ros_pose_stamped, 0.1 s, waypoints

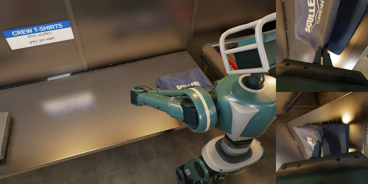R 349 -136 935, 59 -4 -81, -81 6 -59, 8. L 364 72 939, 59 -4 -81, -80 6 -59, 7. Base. Camera -391 584 1925, 66 -20 -72, -32 -95 -4
right_pose: {position: {x: 0.3487, y: -0.1356, z: 0.9355}, orientation: {x: -0.648, y: 0.695, z: -0.226, w: 0.213}}
right_gripper: {position: 0.0076}
left_pose: {position: {x: 0.3641, y: 0.0724, z: 0.9386}, orientation: {x: -0.648, y: 0.695, z: -0.228, w: 0.211}}
left_gripper: {position: 0.0070}
base: {forward: 0.0000, left: 0.0000, turn_left: 0.000}

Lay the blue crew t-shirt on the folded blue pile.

right_pose: {position: {x: 0.3363, y: -0.1367, z: 0.9245}, orientation: {x: -0.653, y: 0.691, z: -0.225, w: 0.213}}
right_gripper: {position: 0.0055}
left_pose: {position: {x: 0.3523, y: 0.0728, z: 0.9263}, orientation: {x: -0.652, y: 0.692, z: -0.226, w: 0.212}}
left_gripper: {position: 0.0055}
base: {forward: 0.0000, left: 0.0001, turn_left: 0.000}
